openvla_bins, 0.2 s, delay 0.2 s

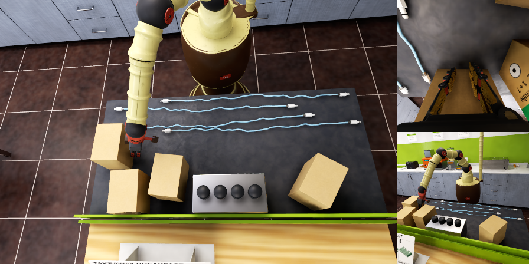R -300 86 1189, -23 37 90, 4 93 -37, 37. Base. Camera 1148, -11 -36 -93

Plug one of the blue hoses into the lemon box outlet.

123 128 129 128 128 128 70 128 128 128
